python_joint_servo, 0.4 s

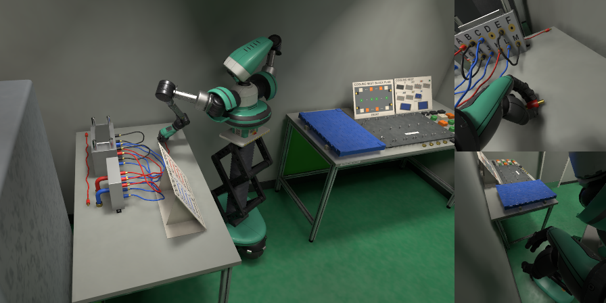R joints -13 139 30 137 -50 101 50, 251 -291 1140, 26 -42 -87, -94 -30 -13, 29, tips 15 25 124, 24 69 125, 6 68 125, -10 40 66, -21 39 59. L joints -64 139 22 125 -142 74 -1, 412 296 870, 33 -5 -94, -34 -94 -7, 14, tips 15 -31 124, 24 -59 126, 6 -61 125, -10 -40 64, -21 -40 58. Torso joints 320. Base. Camera -1098 1496 2093, 52 -65 -56, -74 -66 8
right.servo_j([-0.227, 2.423, 0.525, 2.386, -0.870, 1.759, 0.881])
right.gripper.move(0.029)
right.move_thumb(0.015, 0.025, 0.124)
right.move_index(0.024, 0.069, 0.125)
right.move_middle(0.006, 0.068, 0.125)
right.move_ring(-0.010, 0.040, 0.066)
right.move_little(-0.021, 0.039, 0.059)
left.servo_j([-1.119, 2.433, 0.388, 2.188, -2.481, 1.295, -0.013])
left.gripper.move(0.014)
left.move_thumb(0.015, -0.031, 0.124)
left.move_index(0.024, -0.059, 0.126)
left.move_middle(0.006, -0.061, 0.125)
left.move_ring(-0.010, -0.040, 0.064)
left.move_little(-0.021, -0.040, 0.058)
torso.move(0.320)
base.move(0.000, 0.000, 0.000)

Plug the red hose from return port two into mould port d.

right.move_middle(0.006, 0.069, 0.125)
right.move_ring(-0.010, 0.041, 0.066)
left.servo_j([-0.826, 2.322, 0.339, 2.311, -2.316, 1.330, -0.158])
left.gripper.move(0.000)
left.move_thumb(0.016, -0.045, 0.120)
left.move_index(0.023, -0.052, 0.124)
left.move_middle(0.006, -0.056, 0.123)
left.move_ring(-0.010, -0.040, 0.060)
left.move_little(-0.020, -0.041, 0.054)
